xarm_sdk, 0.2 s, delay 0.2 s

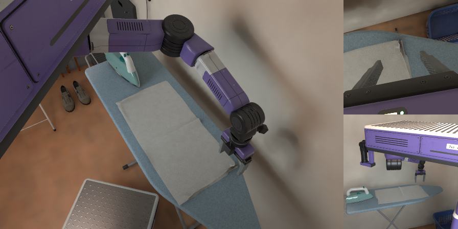R 292 -588 956, 0 0 -100, -71 -70 0, 95. Camera -186 -484 1814, 59 15 -79, 23 -97 -1
arm.set_servo_cartesian([292.1, -588.3, 956.5, -179.9, -0.1, -45.6])
arm.set_gripper_position(734)

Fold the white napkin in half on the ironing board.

arm.set_servo_cartesian([292.4, -513.4, 1018.9, -179.9, 0.1, -45.6])
arm.set_gripper_position(850)
